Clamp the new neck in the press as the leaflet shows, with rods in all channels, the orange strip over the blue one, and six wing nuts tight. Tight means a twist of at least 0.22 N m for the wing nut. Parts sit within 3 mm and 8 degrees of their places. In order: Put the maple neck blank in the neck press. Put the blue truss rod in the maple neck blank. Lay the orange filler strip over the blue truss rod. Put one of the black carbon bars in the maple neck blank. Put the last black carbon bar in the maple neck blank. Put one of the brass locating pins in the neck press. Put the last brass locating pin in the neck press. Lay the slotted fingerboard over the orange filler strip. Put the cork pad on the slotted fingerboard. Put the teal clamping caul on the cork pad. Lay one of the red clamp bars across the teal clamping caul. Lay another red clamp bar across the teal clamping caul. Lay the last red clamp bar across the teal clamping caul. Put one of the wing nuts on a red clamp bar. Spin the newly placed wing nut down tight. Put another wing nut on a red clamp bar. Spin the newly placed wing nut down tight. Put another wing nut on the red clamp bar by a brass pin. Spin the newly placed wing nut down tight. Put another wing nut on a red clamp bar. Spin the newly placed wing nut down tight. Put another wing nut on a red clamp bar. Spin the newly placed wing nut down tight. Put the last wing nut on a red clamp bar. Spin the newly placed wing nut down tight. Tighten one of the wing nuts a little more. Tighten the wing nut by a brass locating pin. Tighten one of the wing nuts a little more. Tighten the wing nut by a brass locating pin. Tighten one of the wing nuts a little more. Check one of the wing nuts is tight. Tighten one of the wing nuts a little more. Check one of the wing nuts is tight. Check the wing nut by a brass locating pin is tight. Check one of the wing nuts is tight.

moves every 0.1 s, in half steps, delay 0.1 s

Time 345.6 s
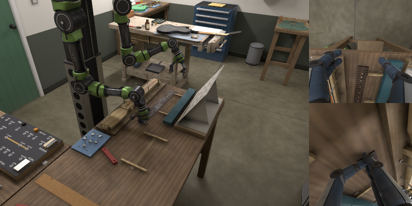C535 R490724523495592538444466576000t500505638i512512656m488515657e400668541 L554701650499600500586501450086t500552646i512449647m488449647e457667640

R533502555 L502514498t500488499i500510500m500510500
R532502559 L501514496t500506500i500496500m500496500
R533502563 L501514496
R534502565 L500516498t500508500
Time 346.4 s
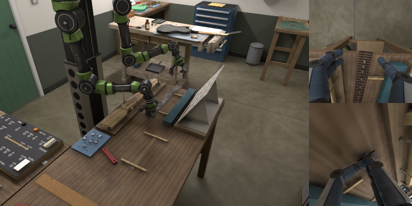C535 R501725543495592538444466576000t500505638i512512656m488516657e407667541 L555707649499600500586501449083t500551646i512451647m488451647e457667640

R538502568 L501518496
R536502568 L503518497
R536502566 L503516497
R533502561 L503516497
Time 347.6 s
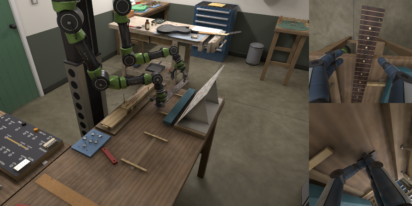C535 R517725571495592538444466576000t500505638i512513656m488516657e425664547 L556714648499600500586501449083t500551646i512450647m488450647e457667640

R512502521 L500504498
R509502516 L500502498
R506502512
hold
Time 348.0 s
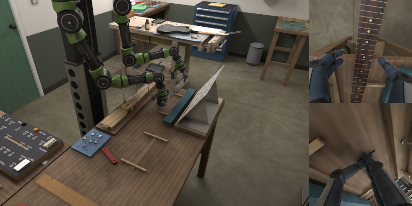C535 R520725574495592538444466576000t500505638i512513656m488516657e428663548 L557715648499600500586501449083t500551646i512450647m488450647e458667640

hold
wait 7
R502502502 L500500498
R503502505 L500502498t500493500i500505500m500505500
R506502510 L502504498500502500500t500497500i500502500m500502500
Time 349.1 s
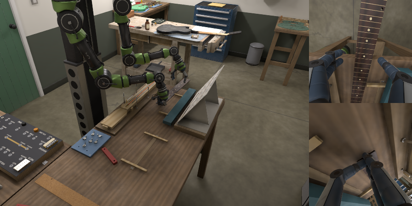C535 R520725575495592538444466576000t500505638i512513656m488516657e428662548 L557716648499600500586501449083t500551646i512450647m488450647e458667640

R507502514 L502508498t500494500i500505500m500505500
R510502519 L503510497500504500500t500485498i500512499m500512499
R513502524 L505512497t500501500i500501500m500501500
R514502528 L505514497t500504500
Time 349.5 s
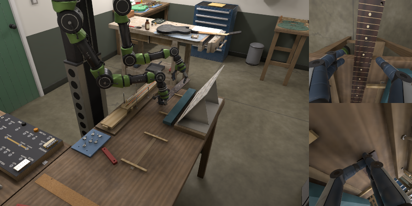C535 R521725577495592538444466575000t500505638i512513656m488516657e430662549 L558717647499600500585501448071t500543646i512456647m488456647e458667640

R516500530 L505516495500504498500
R514500530 L505516495
R512500527 L505516495
R511500523 L503512497500502500500
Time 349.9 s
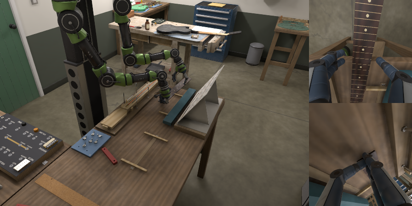C535 R524725581495592538444466576000t500505638i512512656m488516657e433660551 L559720647499600500584501446075t500547646i512455647m488455647e459667640

R510500521 L501510496
R507500516 L501506496500502500500
R506500512 L501504496
hold
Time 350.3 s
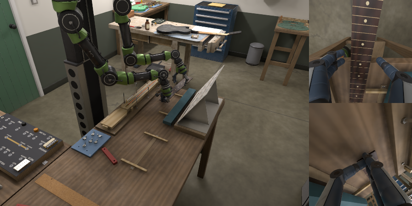C535 R526725585495592538444466576000t500505638i512513656m488516657e436659553 L560722646499600500584501445076t500547646i512455647m488455647e460667640

hold
hold
hold
L498504500t500498500i500501500m500501500
L498508500t500490499i500507499m500507499
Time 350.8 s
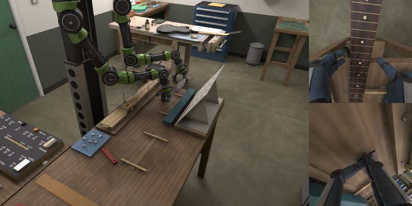C535 R527724586495592538444466576000t500505638i512513656m488516657e437658553 L560722646499600500583501445076t500547646i512455647m488455647e460667640

L498514500t500497500i500502500m500502500
L498518500t500488499i500510499m500510499
L496518499t500502500i500499500m500499500
L496516499i500499500m500499500
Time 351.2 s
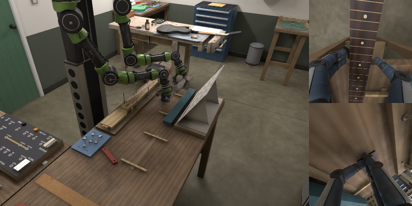C535 R527724586495592538444466576000t500505638i512513656m488516657e437658553 L560725646499600500583501445061t500539645i512461646m488461646e460667640

L496512499
hold
L498502500
hold
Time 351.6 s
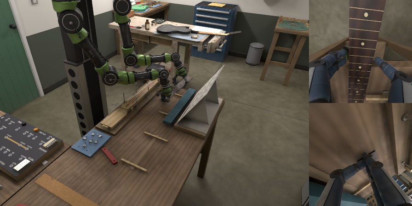C535 R527724586495592538444466576000t500505638i512513656m488516657e437658553 L560727646499600500583501445068t500543645i512458647m488458647e460667640

hold
hold
L498500500
L498502498
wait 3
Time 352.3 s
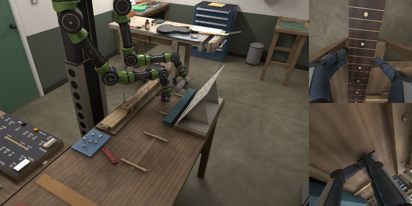C535 R527724586495592538444466576000t500505638i512513656m488516657e437658553 L560728646499600500583501445068t500543645i512458647m488458647e460667640

Lt500496500i500504500m500504500
Lt500495500i500505500m500505500
Lt500495500
Lt500495500i500505500m500505500
Lt500495500i500505500m500505500
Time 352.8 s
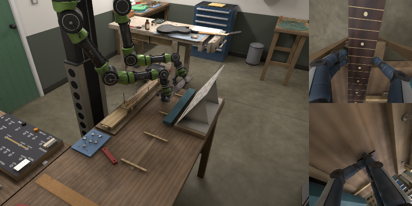C535 R527724586495592538444466576000t500505638i512513656m488516657e437658553 L560728646499600500583501445059t500538645i512462647m488462647e460667640

Lt500495500i500505500m500505500
Lt500499500i500501500m500501500
Lt500488498i500509499m500509499
Lt500475493i500519496m500519496
Lt500467488i500526493m500526493
Lt500468489
Lt500468489i500528492m500527492
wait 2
R495486493
R491470484
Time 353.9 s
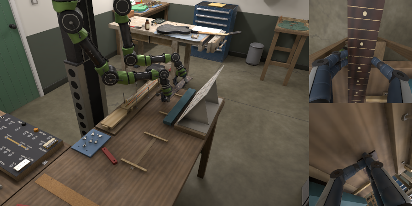C535 R527724586496592538444466576000t500505638i512513656m488516657e437658553 L560728646499600500584501445052t500534644i512465647m488465646e460667640

R485448468
R475434455
R499510506
hold
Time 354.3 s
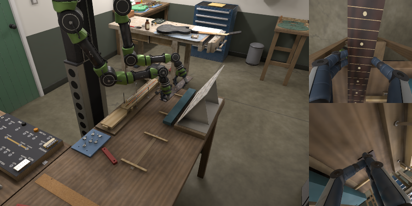C535 R525718582496592538444467576000t500505638i512513656m488515657e434660551 L560728646499600500583501445052t500534644i512465647m488465646e460667640

hold
hold
hold
R492484490
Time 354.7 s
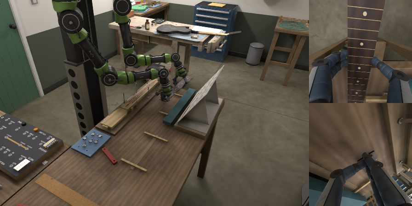C535 R526722584495592538444466576000t500505638i512513656m488515657e436659553 L560728646499600500583501445052t500534644i512465647m488465646e460667640

R486470480
R478452468
R471440458500498500500
R466434451495488497500
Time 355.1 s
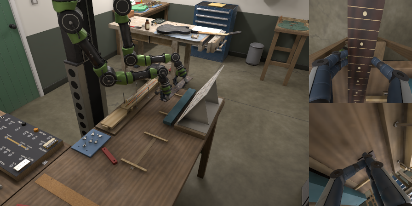C535 R525718582496592538444466576000t500505638i512513656m488515657e434660551 L560728646499600500583501445052t500534644i512465647m488465646e460667640

R463436448491478494500
R458438449485470493500
R456442451483466492500
R453442454483464492500
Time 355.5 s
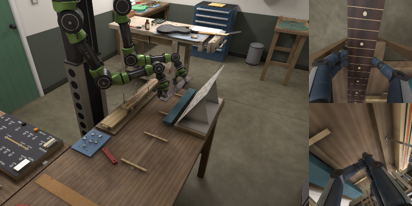C535 R519708574495594533436471571000t500505638i512513656m488515657e427663548 L560728646499600500583501445052t500534644i512465647m488465646e460667640

R450444458483462492500
R448446459483462492500
R447448463484462490500
R444452465484464490500
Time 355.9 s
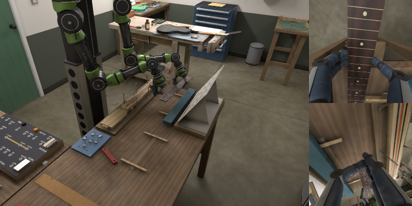C535 R511698566494597523421481558000t500505638i512513656m488515657e420665546 L560728646499600500583501445052t500534644i512465647m488465646e460667640

R442456468483464492500
R436462473483464492500
R434466477483464492500
R435474481483464492500
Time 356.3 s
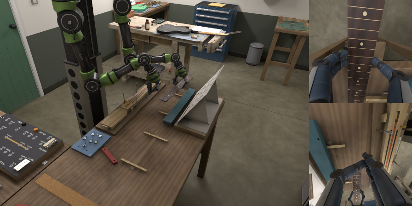C535 R502691560496599512409491541000t500505638i512513656m488515657e410667544 L560728646499600500583501445052t500534644i512465647m488465646e460667640

R438478482485466493500
R448486486487472493500
R458490488491480494500
R473494494495488497500
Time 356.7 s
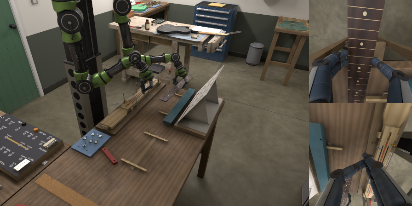C535 R492687557499600503403498523000t500505638i512513656m488515657e400668542 L560728646499600500583501445052t500534644i512465647m488465646e460667640

hold
hold
hold
hold
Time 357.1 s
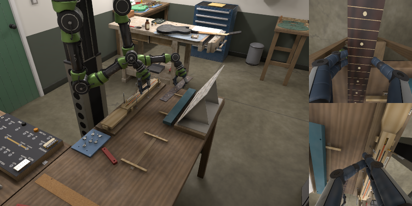C535 R489686556500600500402500518000t500505638i512513656m488515657e396668541 L560728646499600500583501445052t500534644i512465647m488465646e460667641

hold
R496500499
hold
R497502497
hold
R496500499
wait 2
Rt500496502i500504500m500503500
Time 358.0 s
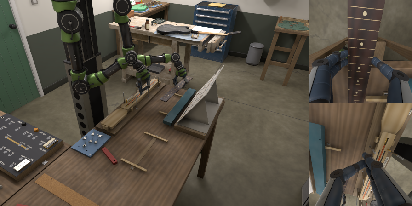C535 R489687556500600500402500518000t500505638i512513656m488515657e396668541 L560728646499600500583501445052t500534644i512465647m488465646e460667640

Rt500478510i500519501m500518501
Rt500457515i500541498m500540498
Rt500438509i500551493m500547493
Rt500444501i500545490m500541491
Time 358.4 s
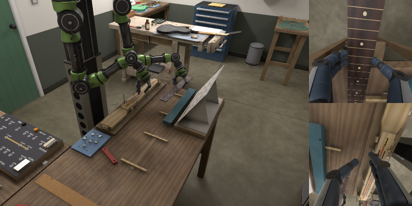C535 R489687556500600500402500518042t500478650i512536657m488537658e396668541 L560728646499600500583501445052t500534644i512465647m488465646e460667640

Rm500526492
Rt500477494
Ri500506497m500509496
Rt500493497
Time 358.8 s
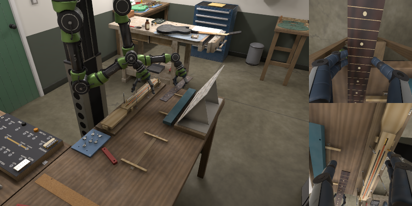C535 R489687556500600500402500518124t500430648i512572648m488570649e396668541 L560728646499600500583501445052t500534644i512465647m488465646e460667640

L498496500
L498492500
L498488500
L496484501
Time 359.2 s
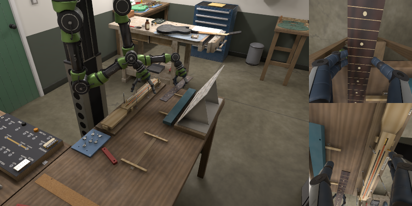C535 R489687556500600500402500518126t500425646i512574647m488574647e396668541 L560727646499600500583501445052t500534644i512465647m488465646e460667640

L494480501
L492476498
L489474495
L484472490500498500500
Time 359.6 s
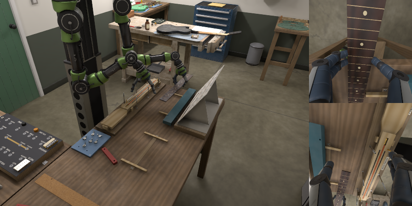C535 R489687556500600500402500518126t500425646i512574647m488574647e396668541 L559724646499600500584501445052t500534644i512465646m488465647e460667640

L479470485500496500500
L475472482500494500500
L475476482500492500500
L479480483
